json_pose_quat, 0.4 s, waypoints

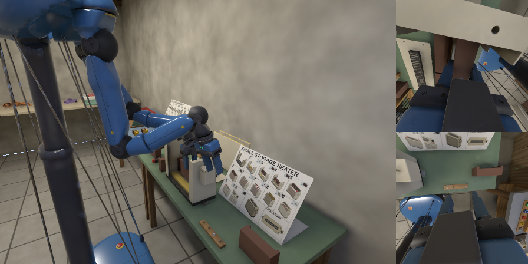R 407 -439 305, 24 -17 -96, 13 -97 21, 47. L 451 -161 184, 0 0 -100, -100 -1 0, 40. Base. Camera -27 -1028 708, 49 81 -32, 86 -52 0
{"right": {"position": [0.407, -0.439, 0.305], "rotation": [0.096, 0.986, 0.075, 0.115], "gripper": 0.047}, "left": {"position": [0.451, -0.161, 0.184], "rotation": [0.000, -0.710, 0.704, 0.000], "gripper": 0.040}, "base": [0.000, 0.000, 0.000]}

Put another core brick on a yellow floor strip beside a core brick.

{"right": {"position": [0.406, -0.439, 0.306]}, "left": {"position": [0.450, -0.161, 0.130], "rotation": [0.000, -0.707, 0.707, -0.001], "gripper": 0.000}}
